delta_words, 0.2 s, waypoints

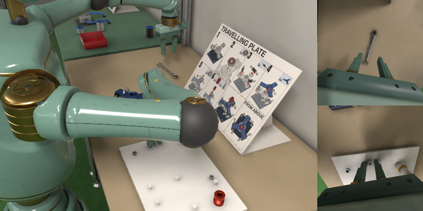R -13 626 729, 0 100 0, 89 0 46, 24. L 44 546 1246, 0 100 -1, -86 0 -52, 44. Base. Camera 640, 0 56 83, 100 0 0

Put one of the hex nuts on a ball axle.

R down 2 tipaway 0 close 5 L left 1 tipaway 0 B500500500
